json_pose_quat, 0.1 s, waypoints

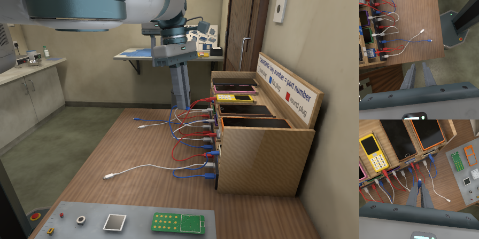R 639 -152 176, 11 -13 -98, -74 -67 1, 11. L 605 229 209, -5 -20 -98, -96 26 0, 24. Camera 524 -717 416, 16 88 -45, 98 -18 0
{"right": {"position": [0.639, -0.152, 0.176], "rotation": [0.038, 0.911, -0.402, 0.078], "gripper": 0.011}, "left": {"position": [0.605, 0.229, 0.209], "rotation": [0.083, 0.604, -0.790, 0.064], "gripper": 0.024}}

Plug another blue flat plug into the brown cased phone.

{"right": {"position": [0.664, -0.162, 0.176], "rotation": [0.026, 0.959, -0.270, 0.084], "gripper": 0.000}}
